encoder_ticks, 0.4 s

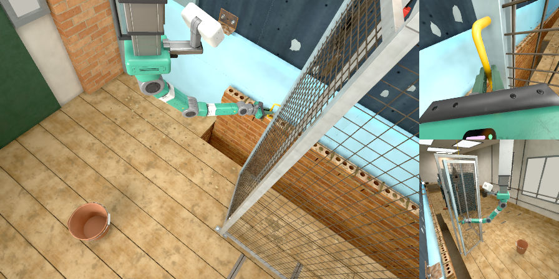R joints -10 32 12 56 -24 -9 18, 776 18 1058, 98 -5 -20, -6 -100 0, 12. Torso joints 366. Base. Camera -11 -869 2349, 22 48 -85, 97 -19 14
1935,2407,2190,2690,1775,1945,2252,12,366,0,0,2048

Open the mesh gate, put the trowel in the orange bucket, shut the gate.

1934,2410,2190,2685,1773,1947,2251,0,366,-5,-5,2055
